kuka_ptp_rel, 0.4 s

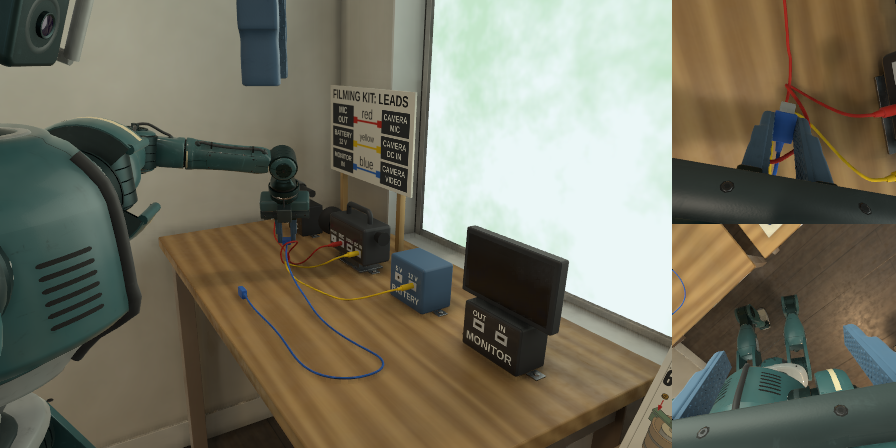R joints 148 32 -96 88 -40 115 -115, 321 -144 498, 0 0 -100, 0 -100 0, 110. L joints 94 102 -102 93 69 -79 84, 293 674 90, 0 34 -94, 100 -1 0, 20. Torso joints 340. Base. Camera 346 -503 501, 5 95 -31, 100 -6 0

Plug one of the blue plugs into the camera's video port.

L: PTP_REL {A1 1.58, A2 -0.76, A3 -0.43, A4 -3.19, A5 2.27, A6 5.18, A7 -19.26}
L: GRIP(0.1)
